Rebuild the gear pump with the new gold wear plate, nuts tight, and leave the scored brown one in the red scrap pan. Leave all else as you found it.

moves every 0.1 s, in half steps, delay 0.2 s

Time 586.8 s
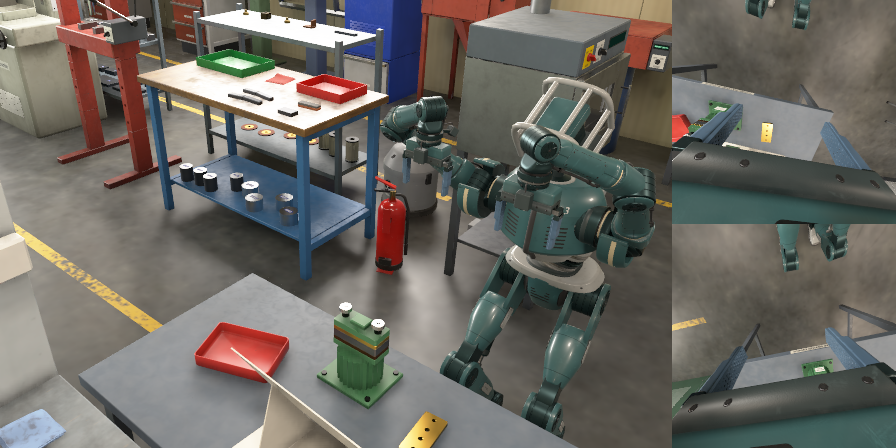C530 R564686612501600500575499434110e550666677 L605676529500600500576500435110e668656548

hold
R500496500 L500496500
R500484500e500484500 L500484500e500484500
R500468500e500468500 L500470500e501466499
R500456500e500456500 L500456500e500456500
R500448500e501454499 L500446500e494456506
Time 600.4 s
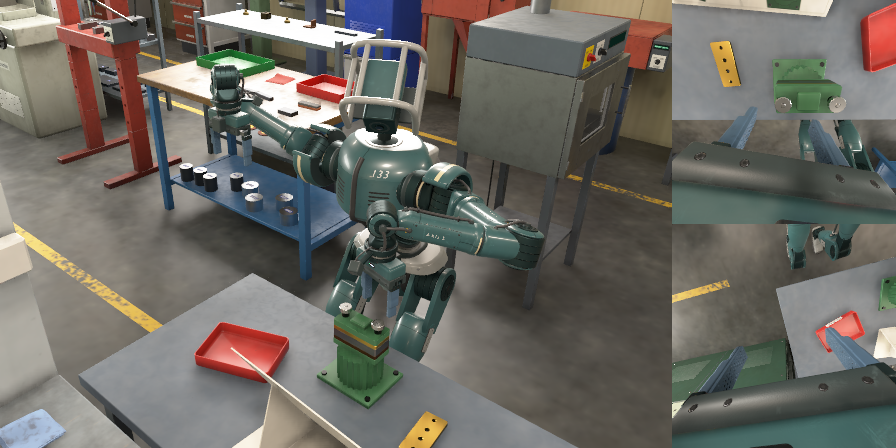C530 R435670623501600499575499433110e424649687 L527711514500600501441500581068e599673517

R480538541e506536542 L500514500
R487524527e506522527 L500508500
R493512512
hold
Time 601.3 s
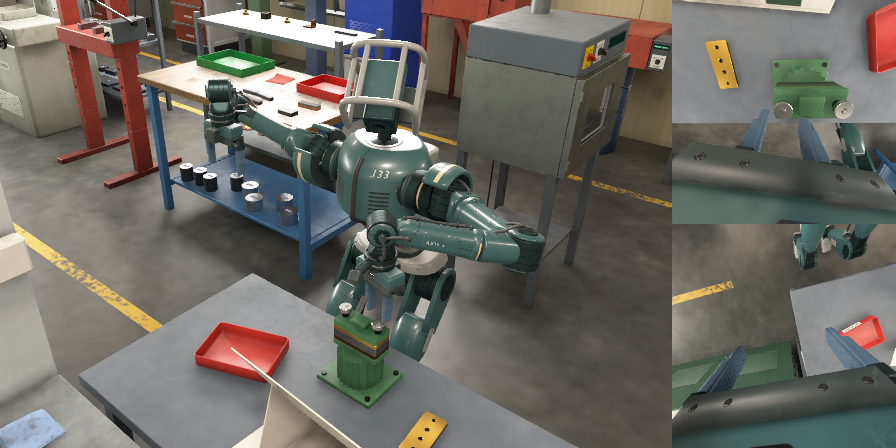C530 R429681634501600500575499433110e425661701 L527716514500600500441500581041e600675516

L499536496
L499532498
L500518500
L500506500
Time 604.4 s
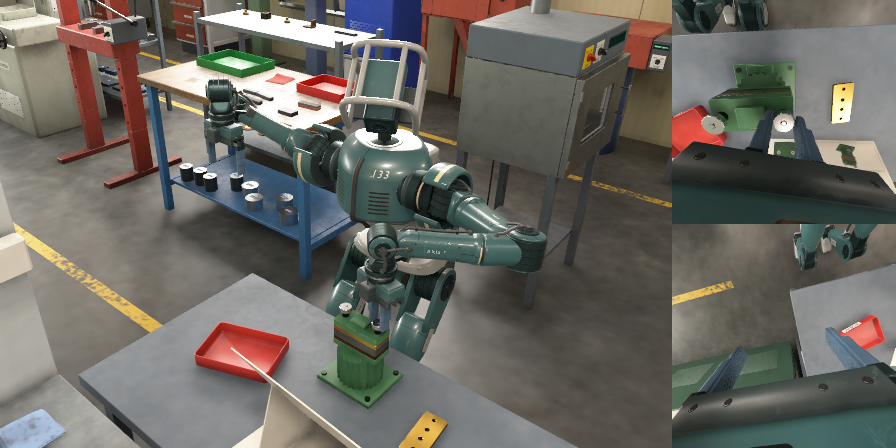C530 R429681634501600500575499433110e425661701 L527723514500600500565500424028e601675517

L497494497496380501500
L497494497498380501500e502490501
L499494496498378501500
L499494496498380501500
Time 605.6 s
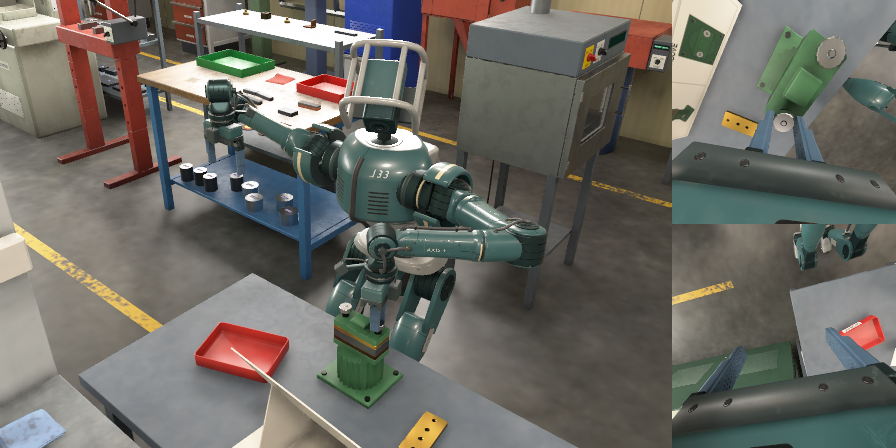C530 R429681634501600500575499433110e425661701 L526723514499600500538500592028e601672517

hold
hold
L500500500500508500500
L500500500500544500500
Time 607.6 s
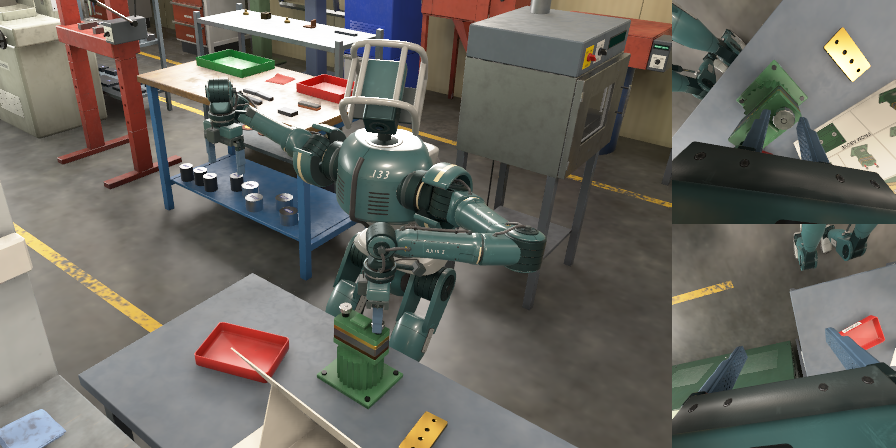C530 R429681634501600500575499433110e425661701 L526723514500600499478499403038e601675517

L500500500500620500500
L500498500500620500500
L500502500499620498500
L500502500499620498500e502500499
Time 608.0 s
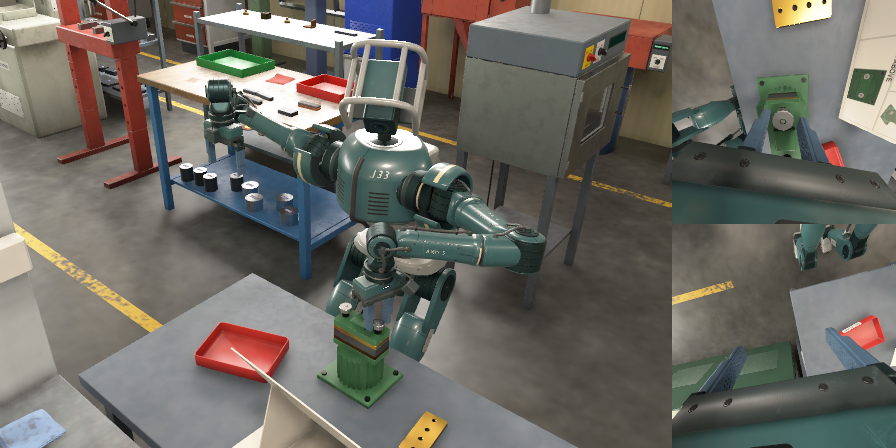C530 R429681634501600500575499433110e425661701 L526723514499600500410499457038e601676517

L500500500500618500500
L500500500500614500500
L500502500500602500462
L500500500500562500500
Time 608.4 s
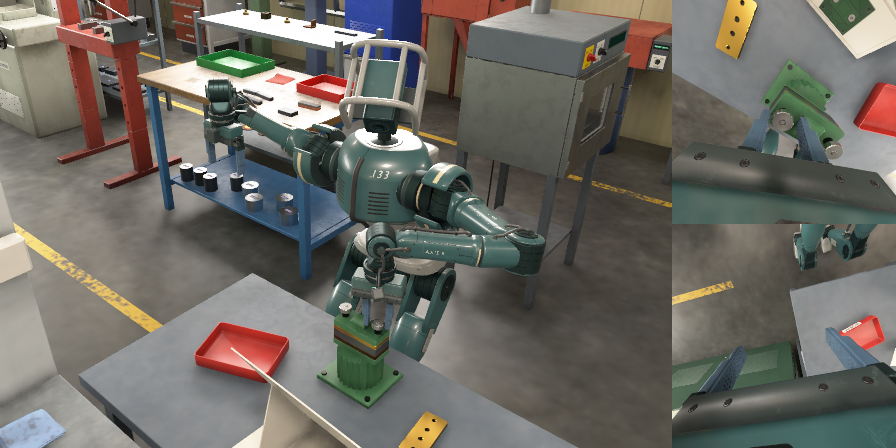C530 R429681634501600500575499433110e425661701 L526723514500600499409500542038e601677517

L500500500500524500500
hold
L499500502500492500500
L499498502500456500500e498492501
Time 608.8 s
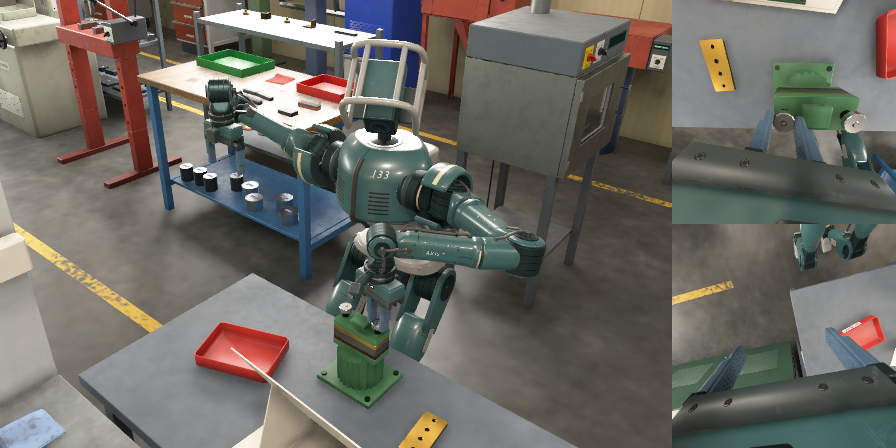C530 R429681634501600500575499433110e425661701 L527723514500600499440501580028e601678516

L499498502500418500500
L499498502500392500500
L499498502501380502500
L499498502501378502500e501490502
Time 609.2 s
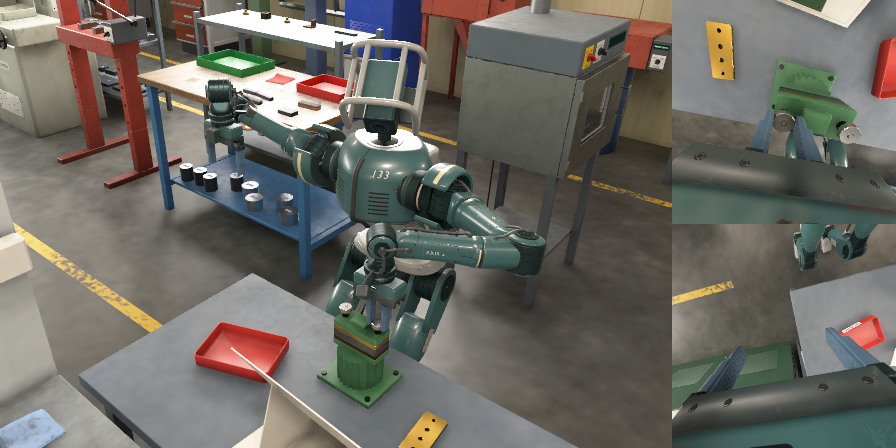C530 R429681634501600500575499433110e425661701 L527723514500600499419500559028e601677517

L497498503501376502500
L497498503501376502500
L497496503499378502500
L497496503499378502500
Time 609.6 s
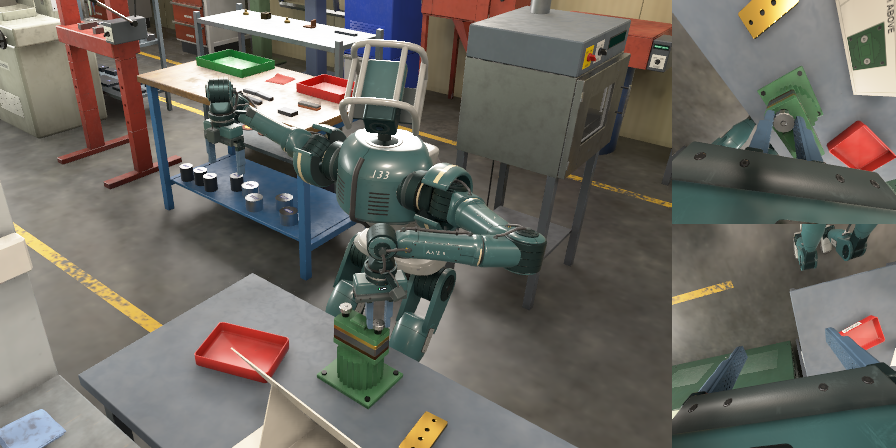C530 R429681634501600500575499433110e425661701 L527723514500600500403500475028e601676517

L496496501499378502500e498494501
L494496502499376502500
L494496502499376502500
L494496502499376502500e501488502
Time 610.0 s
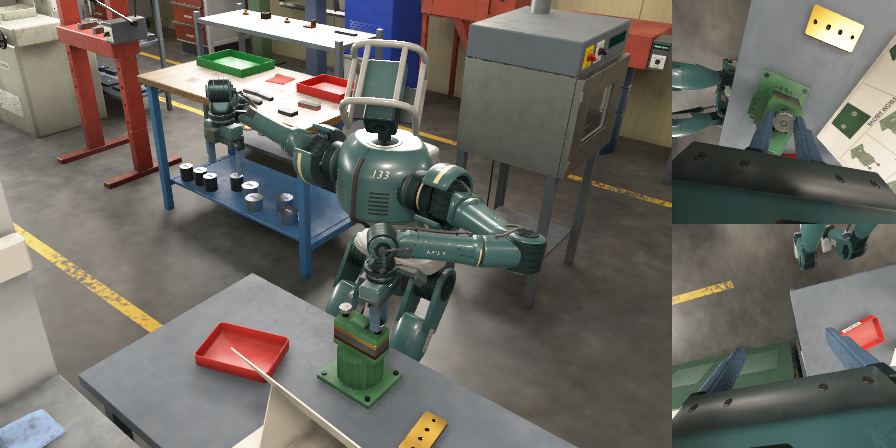C530 R429681634501600500575499433110e425661701 L527723514500600500459500409028e601676517

L494496500499378502500
L496496499499378502500
L496494499498376501500
L496494499498376501500
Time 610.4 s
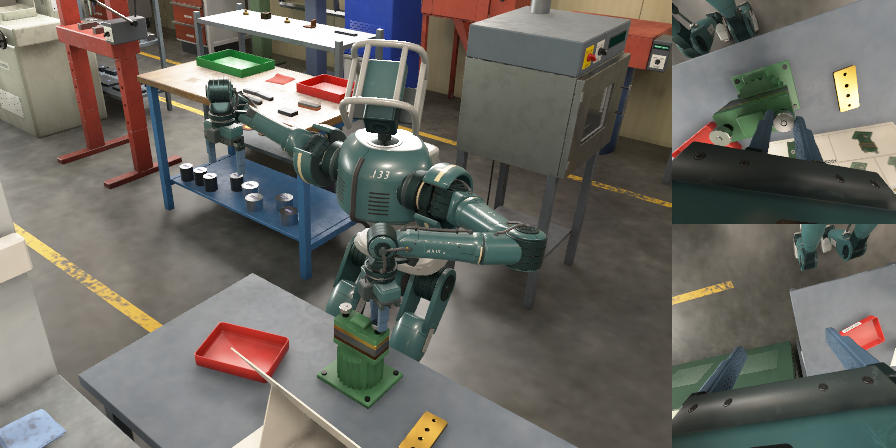C530 R429681634501600500575499433110e425661701 L527723514500600500545500411028e601674517

L496494499496376501500e498490501
L496494499496376501500
L496494499498378501500
L498494499499376502500
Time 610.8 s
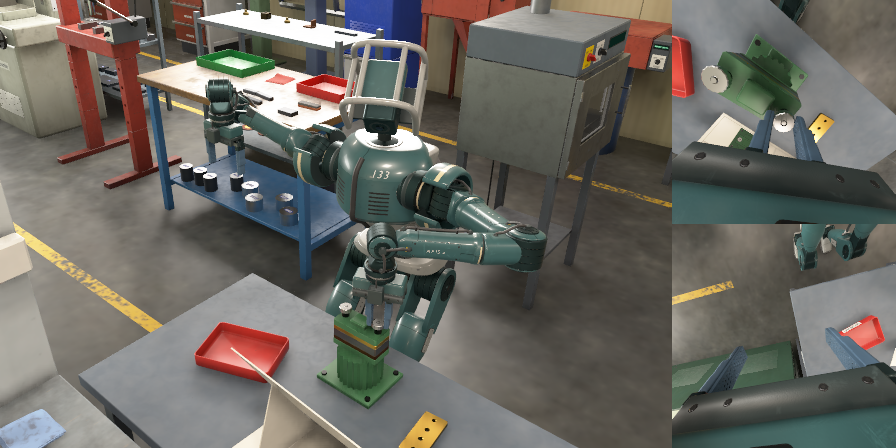C530 R429681634501600500575499433110e425661701 L527723514500600500598500480028e601674517

L498494499498378501500e501488502
L498494499498384501500
L498492499498400501500
L498492499498438501500
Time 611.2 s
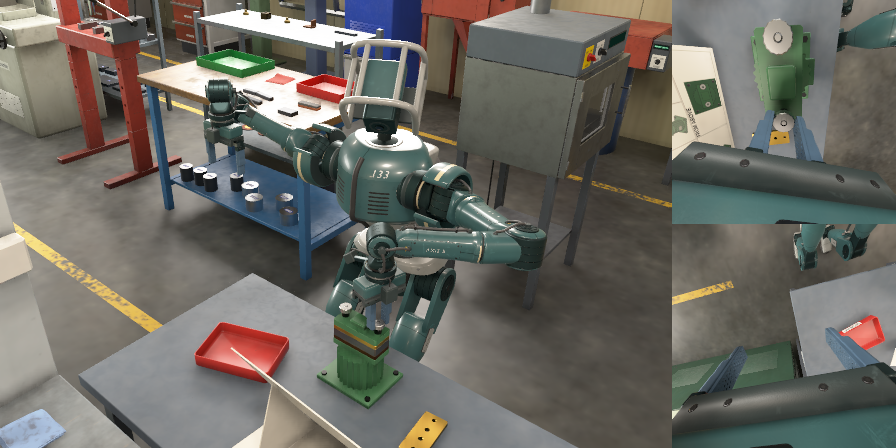C530 R429681634501600500575499433110e425661701 L527723514500600500577500564028e601673517

L499492498498476501500
hold
hold
L499494498498500501514
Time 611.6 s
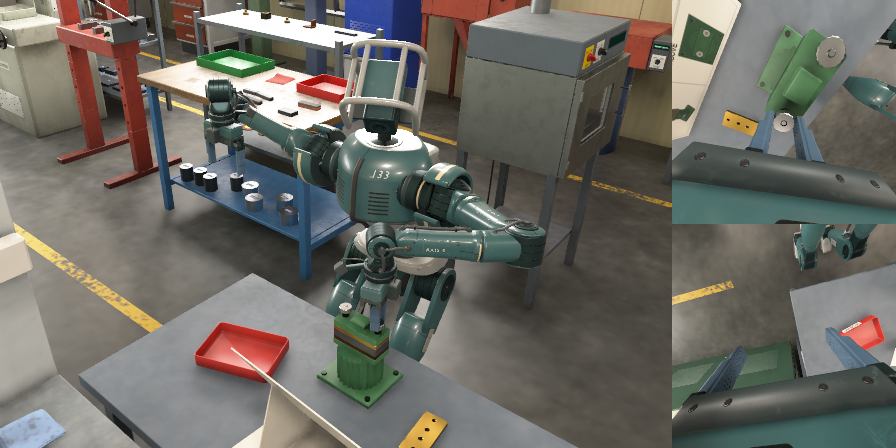C530 R429681634501600500575499433110e425661701 L526723514500600500539500592028e601672517

L499494498498500501510
L500494500
hold
L501502502500524500500
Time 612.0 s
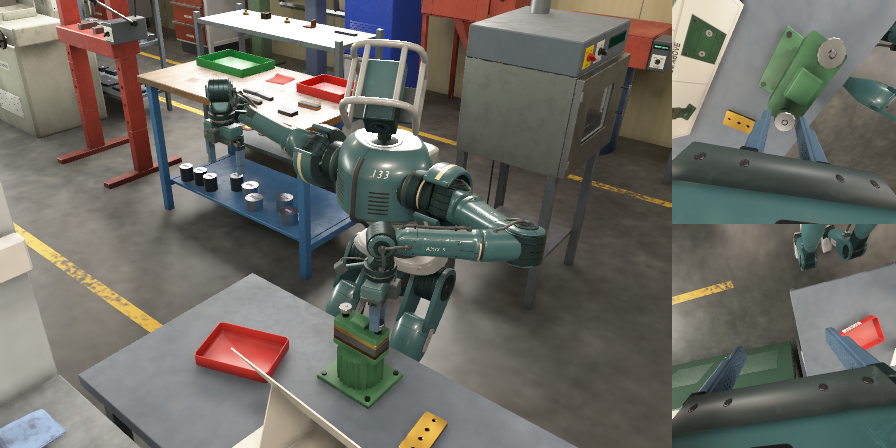C530 R429681634501600500575499433110e425661701 L526722514500600499538501592038e601672517

L500502500500564500500
L500502500500596500500
L500502500500614500500e500502500
L500500500500618500500
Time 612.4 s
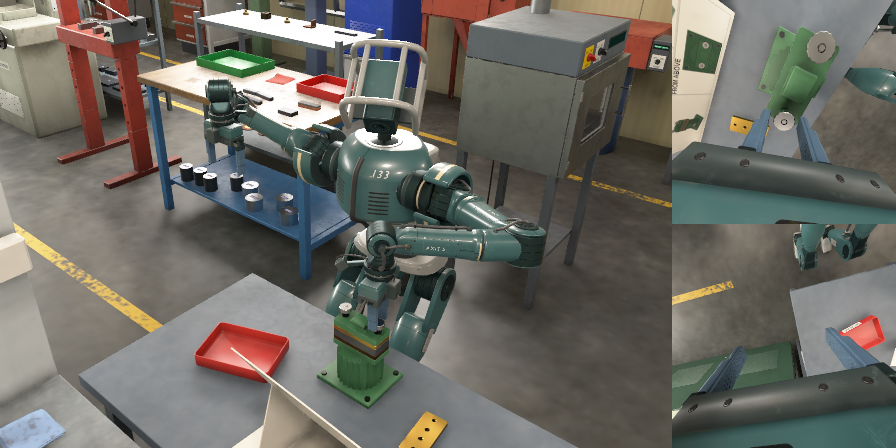C530 R429681634501600500575499433110e425661701 L526722514500600499557501582038e601673517

L500500500502620499500
L500502500501620498500e498502499
L500502500499620498500
L500500500500622500500
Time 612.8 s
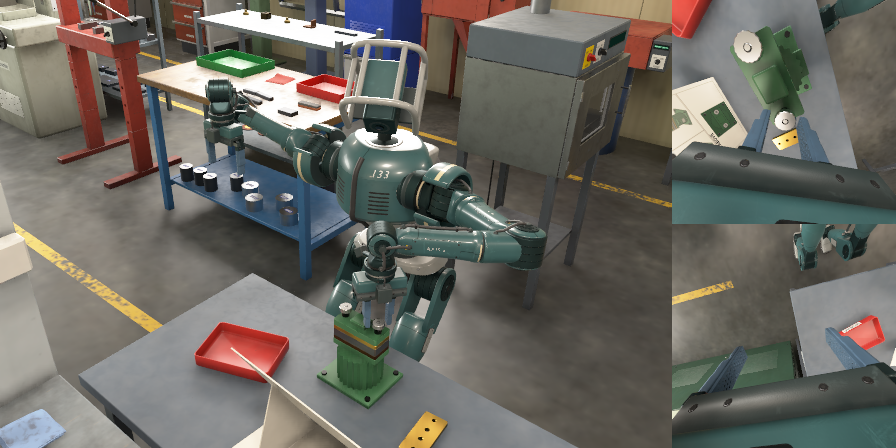C530 R429681634501600500575499433110e425661701 L526722514499600500599501510038e601674517

L502500499500620500500e500504500
L500500500500620500500
L501500502500620500500
L500502500499620498500e502502499
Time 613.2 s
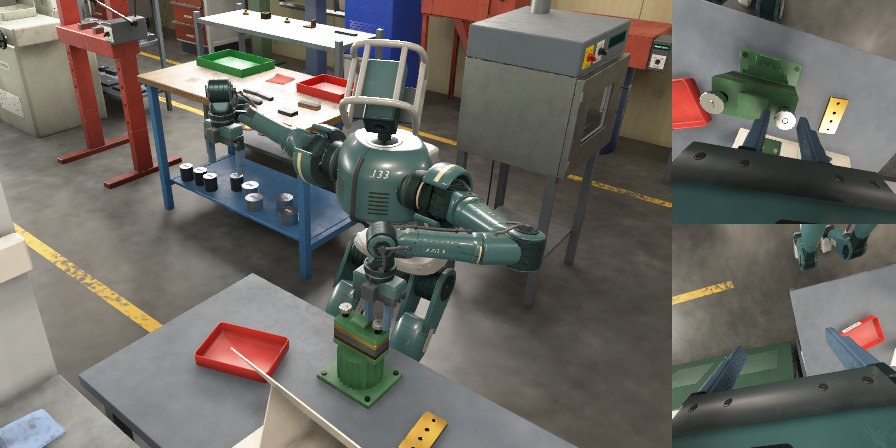C530 R429681634501600500575499433110e425661701 L526723514500600499570500429038e601674517

L500502500499620498500
L498500501500620500500
L500500500500620500500e498498501
L502500499500622500500
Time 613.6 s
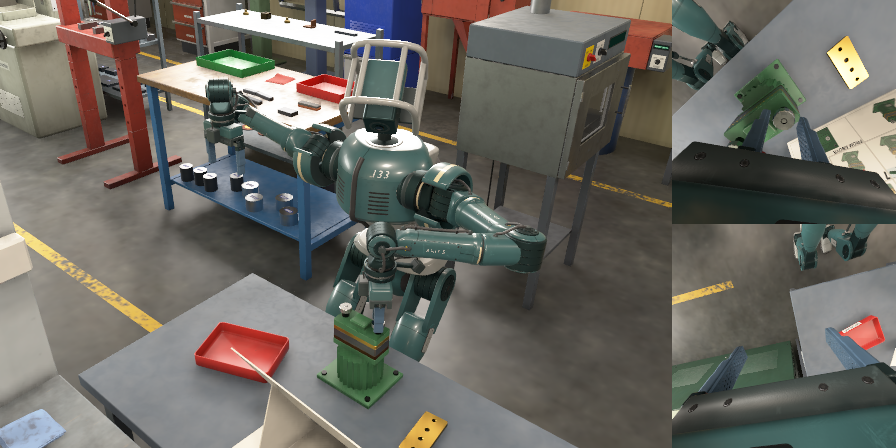C530 R429681634501600500575499433110e425661701 L526723514500600499489499401038e601675517

L500500500500620500500
L500502500499620498500
L500502500499620498500
L500500500500620500500e498496501
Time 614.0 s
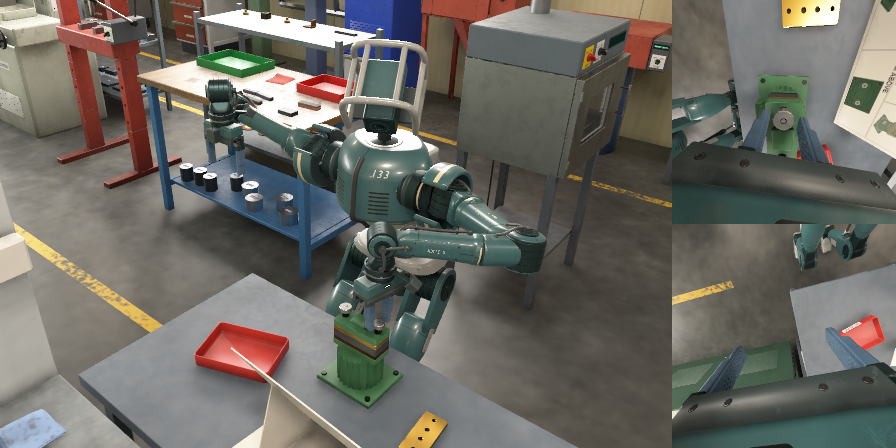C530 R429681634501600500575499433110e425661701 L526723514499600499415499447038e601676517

L500500500500620500500
L500500500500618500500
L500500500500610500500
L500500500500580500462
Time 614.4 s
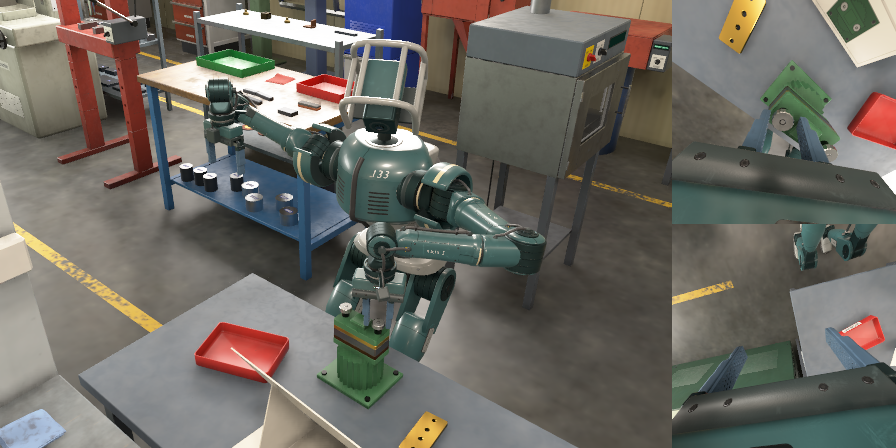C530 R429681634501600500575499433110e425660701 L526723514500600499406500533038e601676517

L500500500500540500500
hold
hold
hold
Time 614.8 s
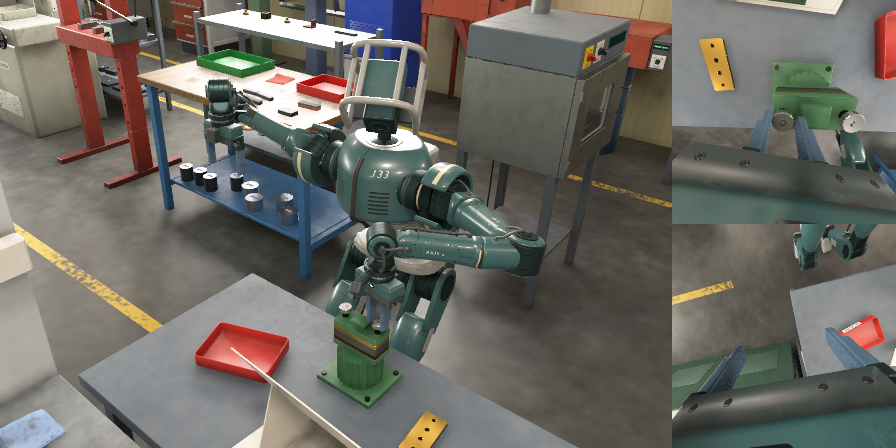C530 R429681634501600500575499433110e425661701 L527723514500600499439501579029e601678517

hold
L498500501500476500500
L498500501500436500500e498492501
L498500501500402500500
L498498501500386500500
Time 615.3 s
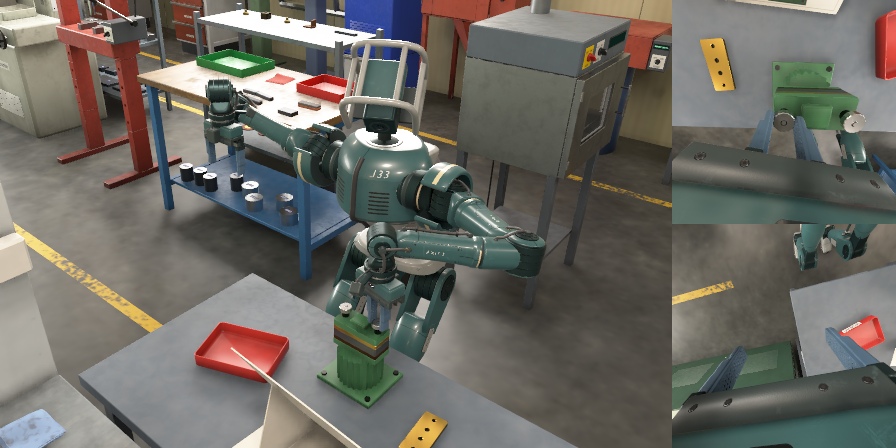C530 R429681634501600500575499433110e425661701 L527723514500600499435500576028e601678516

L499498502500378500500
L497498503501378502500e498494501
L497498503501376502500
L496498501498378501500
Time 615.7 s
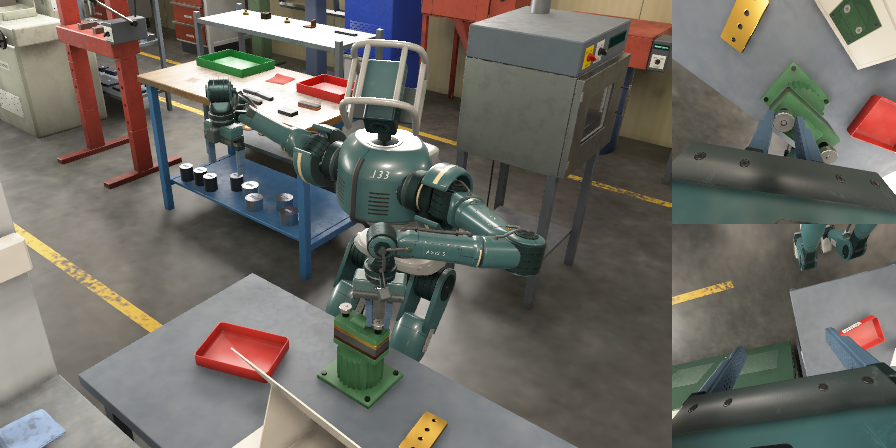C530 R429681634501600500575499433110e425661701 L527723514500600499400500508028e601677517

L496498501498378501500e498492501
L496498501499378502500
L496496501499378502500
L496496501499378502500
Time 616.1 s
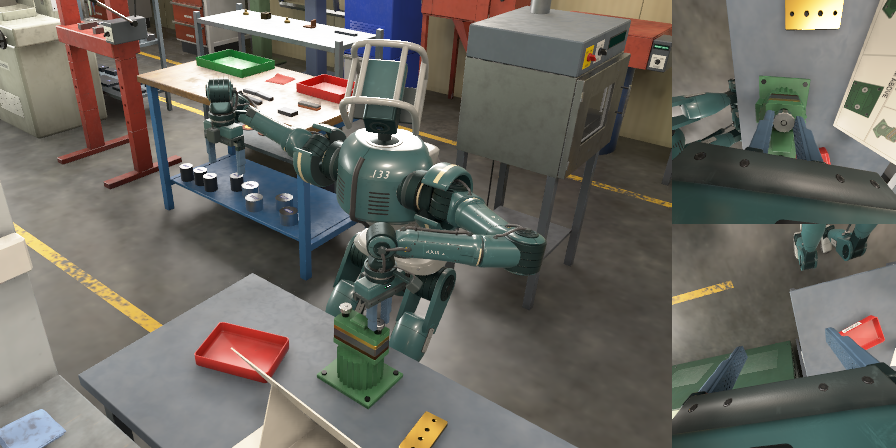C530 R429681634501600500575499433110e425661701 L527723514501600499432500427028e601676517

L496496501499378502500e502494501
L496496501499376502500
L496496499497376503500
L496496499498376501500e498492501
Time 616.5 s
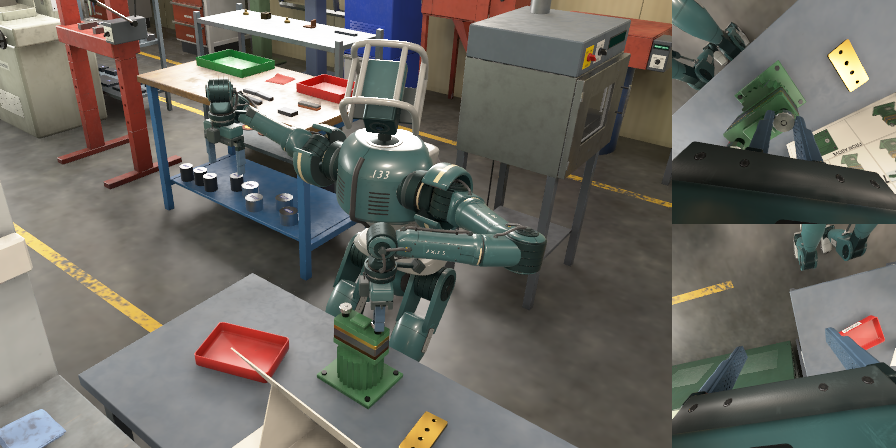C530 R429681634501600500575499433110e425661701 L527723514501600500513500401028e601675517

L496496499498376501500
L496496499498376501500
L496494499498378501500e498492501
L498494499498378501500
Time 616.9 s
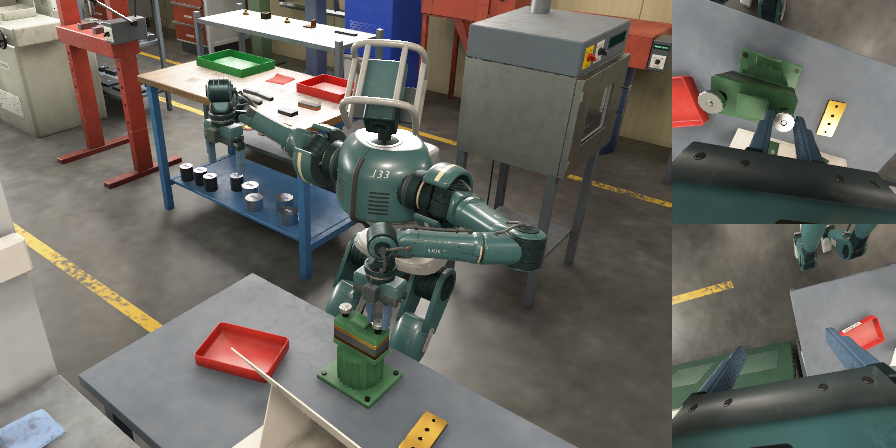C530 R429681634501600500575499433110e425661701 L527723514500600500586500449028e601674517

L498494499498376501500
L498494499498376501500e498494501
L498494499498382501500
L498494499498390501500
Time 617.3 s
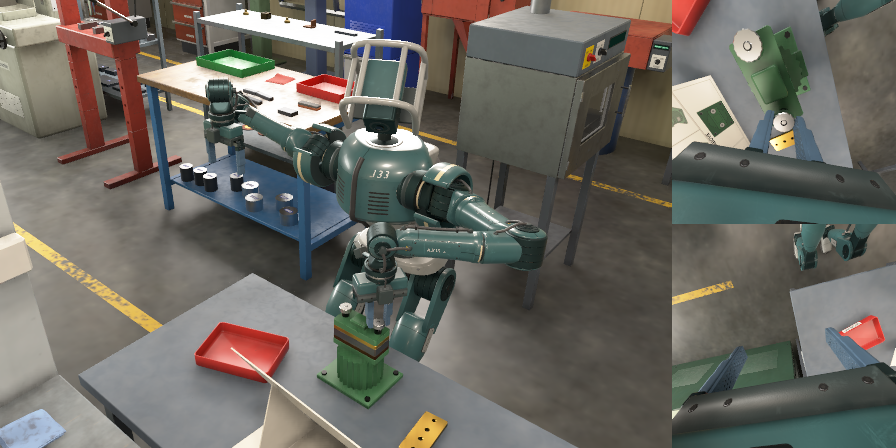C530 R429681634501600500575499433110e425661701 L527723514500600500594500535028e601674517

L498494499498418501500e496490501
L498494499498460501500
hold
hold
